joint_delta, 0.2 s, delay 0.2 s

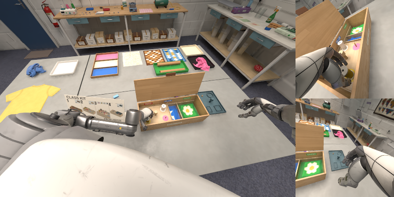R joints 93 92 -135 126 8 -27 123, 546 -372 316, 4 26 -97, 98 -17 0, 49, tips 13 18 134, 25 83 135, 7 84 135, -11 84 131. L joints 13 45 -70 125 -7 -67 65, 410 130 97, 0 0 -100, -94 34 0, 45, tips 14 -20 134, 25 -81 136, 6 -82 135, -11 -81 131. Torso joints 913. Base. Head 20 54. Camera 122 24 801, 54 20 -82, 34 -94 0

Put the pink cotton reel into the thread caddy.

R500500500500500500500499t500500500m500500500r500500500 L509507507537517468493500t500500500i500500500m500499500r500500500 B500500500
